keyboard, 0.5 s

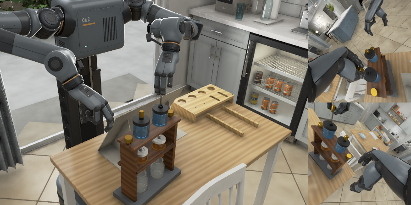R -167 566 822, 0 100 0, 91 0 -40, 73, tips 17 2 123, 28 91 124, 6 92 124, -13 40 66. L 43 516 964, 1 100 2, 21 -2 98, 9, tips 17 -32 124, 25 -59 124, 6 -56 124, -14 -43 56. Base. Camera 937, 2 51 86, 100 -3 0

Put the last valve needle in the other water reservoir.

R> x1 L> f13 x9
